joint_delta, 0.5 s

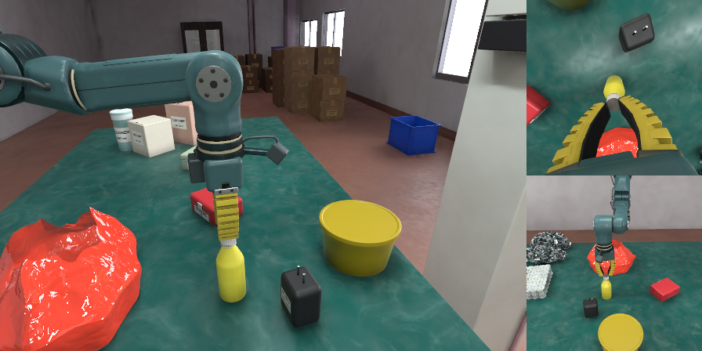R joints 6 -28 50 71 1 -94 -9, 300 -88 140, -1 1 -100, 5 -100 -1, 18. Torso joints 452. Camera 290 -516 426, 15 90 -42, 98 -18 -3

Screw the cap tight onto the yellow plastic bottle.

R492497498502492508511495
